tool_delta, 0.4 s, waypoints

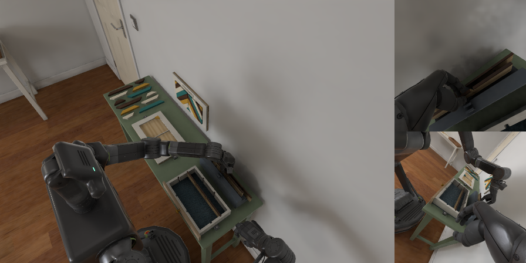R 159 1009 260, -6 99 8, -56 -10 82, 20, tips 15 29 125, 23 64 126, 6 64 125, -10 40 66, -21 39 60. L 117 1076 602, -15 98 -10, -82 -18 -54, 3, tips 15 -38 125, 24 -56 125, 6 -56 125, -10 -40 62, -21 -39 55. Base. Camera 1185, -2 78 62, 100 2 0

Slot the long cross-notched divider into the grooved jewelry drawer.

R500500500500500500501t500499500i501500500m500500500r500500500l500500500 L500521462500501499497t500495499i500502499m500502499r500499498l500500500 B499501500
